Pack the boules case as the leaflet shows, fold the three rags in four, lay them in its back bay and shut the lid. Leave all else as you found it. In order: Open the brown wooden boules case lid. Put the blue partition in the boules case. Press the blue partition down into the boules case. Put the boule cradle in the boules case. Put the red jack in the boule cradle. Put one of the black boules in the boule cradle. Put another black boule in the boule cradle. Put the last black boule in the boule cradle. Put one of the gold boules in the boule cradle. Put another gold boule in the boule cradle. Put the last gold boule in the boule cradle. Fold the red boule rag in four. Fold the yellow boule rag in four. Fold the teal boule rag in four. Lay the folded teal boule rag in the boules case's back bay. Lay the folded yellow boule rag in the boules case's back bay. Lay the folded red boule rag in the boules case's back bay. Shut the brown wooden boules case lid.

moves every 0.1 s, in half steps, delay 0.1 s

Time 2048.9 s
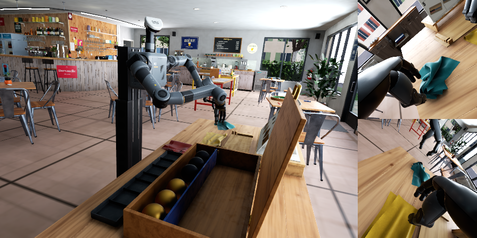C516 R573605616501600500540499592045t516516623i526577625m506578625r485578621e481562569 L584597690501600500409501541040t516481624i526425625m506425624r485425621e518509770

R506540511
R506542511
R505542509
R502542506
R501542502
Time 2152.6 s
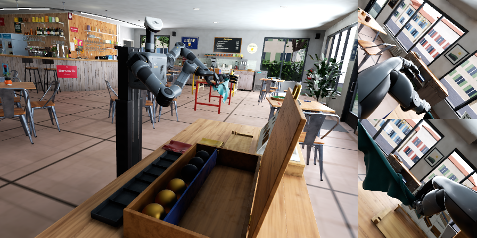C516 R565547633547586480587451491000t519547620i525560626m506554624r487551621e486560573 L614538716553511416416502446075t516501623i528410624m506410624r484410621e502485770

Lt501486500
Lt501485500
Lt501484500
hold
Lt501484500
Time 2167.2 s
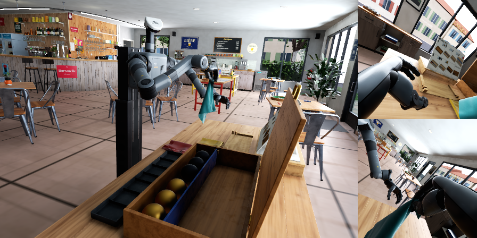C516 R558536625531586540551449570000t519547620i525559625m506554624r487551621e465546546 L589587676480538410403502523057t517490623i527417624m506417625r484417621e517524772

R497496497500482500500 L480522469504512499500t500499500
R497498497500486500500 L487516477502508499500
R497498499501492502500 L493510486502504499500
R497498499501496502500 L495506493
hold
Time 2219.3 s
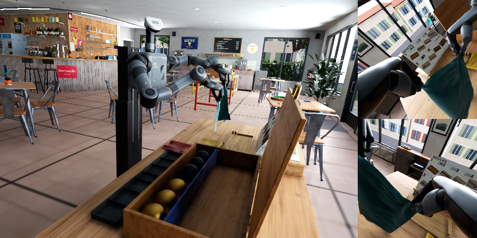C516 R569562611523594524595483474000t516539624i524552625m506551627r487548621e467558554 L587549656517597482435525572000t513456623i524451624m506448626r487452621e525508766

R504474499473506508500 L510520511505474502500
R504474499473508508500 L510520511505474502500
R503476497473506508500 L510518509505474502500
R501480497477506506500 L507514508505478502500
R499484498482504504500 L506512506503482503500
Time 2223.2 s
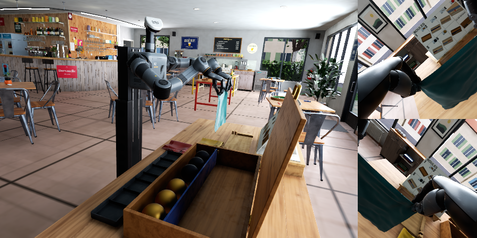C516 R570554609517598492594482472000t516540624i524552625m506551627r487548621e482548557 L591556660517598493416518551000t513456623i524451624m506448626r487452621e529515762

R513516495 L515516495501498502500
R514518493e499498498 L515516495e511506490
R514518493501500502500e502496499 L514516493501500502500
R512518491 L512516493
R509518495 L508518497501500502500
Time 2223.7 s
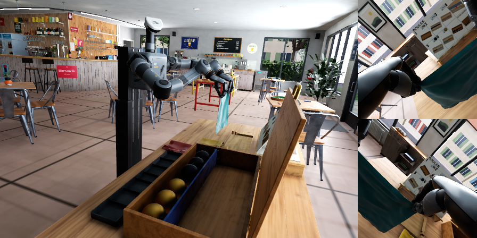C516 R573559608515599492595483472000t516540624i524552625m506551627r487548621e482548557 L595560658515599493415517550000t513456623i524451624m506448626r487452621e532518759

R504518499501500502500 L503518501
R498520501 L499518503501500502500
R495520504501500502500 L492518503
R491520505501500502500 L490520502501500502500
R486518507501500504500 L487520505501500504500
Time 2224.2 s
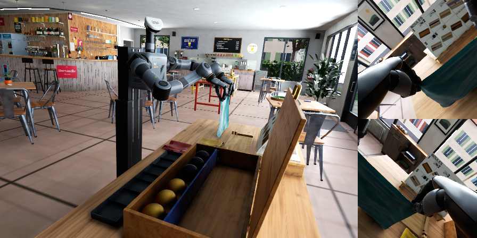C516 R574564608513599493595485472000t516540624i524552625m506551627r487548621e481550558 L594565658514599494415515551000t513456623i524451624m506448626r487452621e532520760

R481516507503500503500 L486520507502500506500
R479516507503500503500 L482518509504498505500
R479516507502500506500 L480516509
R477518508 L480518509501500504500
R476520509502500506500 L478520510502500506500
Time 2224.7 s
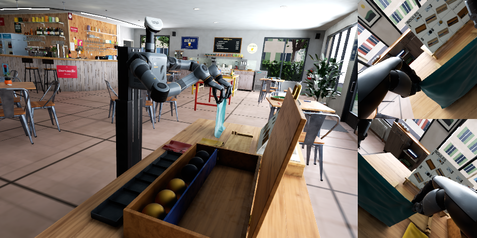C516 R569569610510599495595489472000t516540624i524552625m506551627r487548621e478553558 L590570660511599496415511551000t513456622i524451625m506448626r487452621e530520761

R476522509502500506500 L476522511502500506500
R477524508502500506500 L476522511501500504500
R476528509 L476524511502500506500
R476526509501500504500 L474524511
R476524509502500506500 L476524511501500504500
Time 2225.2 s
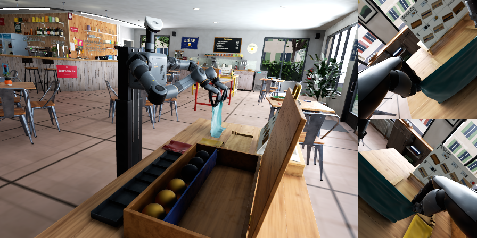C516 R562576613506600496596493472000t516540624i524552625m506551627r487548621e474556557 L584576663506600497414506551000t513456622i524451624m506448626r487452621e528520764

R474526510502500506500e488506496 L476524509502500506500
R474526511501500504500 L474524510502500506500
R474526511501500504500 L472526512502500506500
R472526512502500506500 L472526512
R472526512502500506500 L472526510503500503500
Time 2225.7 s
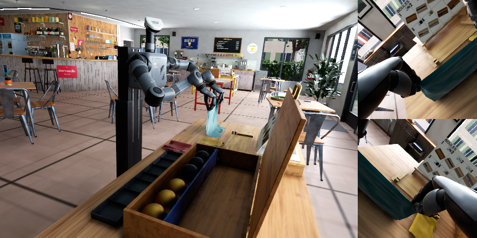C516 R555582616502600498596498472000t516540624i524552625m506551627r487548621e471559557 L577583666502600499414502551000t513456622i524451624m506448627r487452621e525520766

R472528512 L474526511504500505500
R473526514501500504500 L474528511502500506500
R471526515502500506500 L472530512501500504500
R473524514502500506500 L471532513501500504500
R471528513 L470530511502500506500
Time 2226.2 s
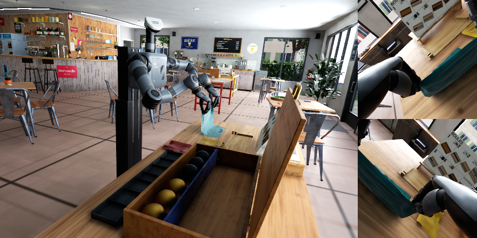C516 R548590619498600500596502472000t516540624i524552625m506551627r487548621e467562558 L569590670498600501414498551000t513456622i524451624m506448627r487452621e522521768

R470530511501500504500 L470528511502500506500
R472528510502500506500 L474528510501500504500
R474528510 L478526510501500504500
R479524507501500504500 L479524507501500504500
R482520504 L481520507501500504500e497498503
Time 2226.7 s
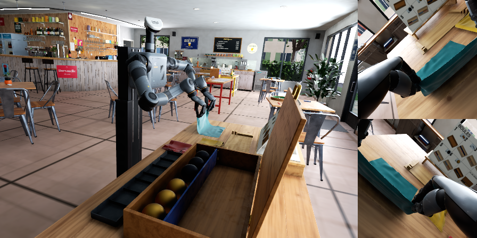C516 R540597622494600501596506472000t516540624i524552625m506551627r487548621e462566558 L562598672494600502414494551000t513456622i524451624m506448627r487452621e520523769

R487514505501500502500e492500496 L485514505
R492508503 L489508504
R496504501
R498502501
hold
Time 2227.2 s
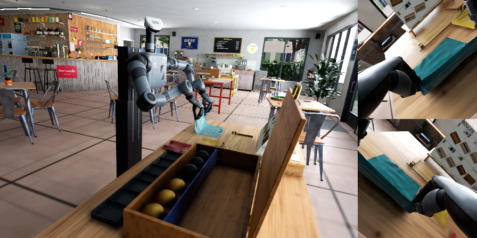C516 R538600623493600501596507472000t516540624i524552625m506551627r487548621e461566558 L559601674493600503414493551000t513456622i524451624m506448627r487452621e520522770

hold
hold
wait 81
R506500498 L504500499
R513500495 L509500497
R521502493 L521500493
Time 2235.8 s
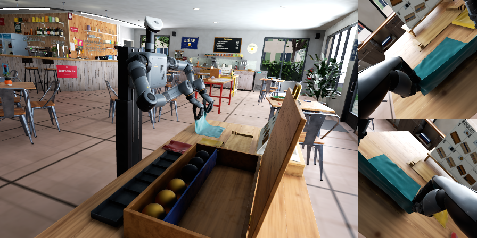C516 R539600623493600501596508472000t516540624i524551625m506552627r487548621e462566558 L560601673493600503414493551000t513455622i524451624m506448627r487452621e520522770

R528502490500502500500 L528502490
R534502488 L534502488
R537506485 L534504488500502500500
R538508486 L532506488
R536508489502502499500 L532508488
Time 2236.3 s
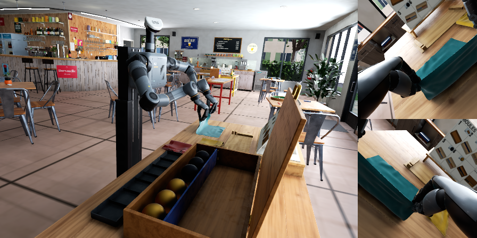C516 R548601619492600502595508471000t516540624i524551625m506552627r487548621e465565559 L568602670493600503415492552000t513455622i524451624m506448627r487452621e524526766

R534510488 L532512488
R532514484499502498500 L534514488499500498500
R535516485e515492501 L536518487499502498500
R536518487 L536520489499502498500
R534520488499500498500 L533522490
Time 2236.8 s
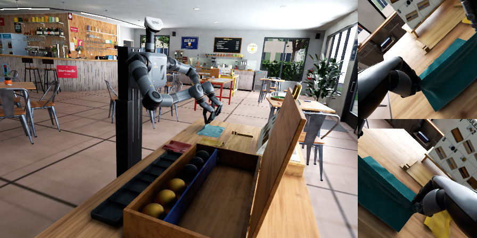C516 R557605616493600502595507470000t516540624i524551625m506552627r487548621e469563560 L578606667494600503415493553000t513455622i524451624m506448627r487452621e528532762

R531520487499502496500 L530524489499500498500
R529522487 L528526490
R528526488 L529528492499500496500
R526528490499500498500 L527528492
R527528492 L525528493499502498500
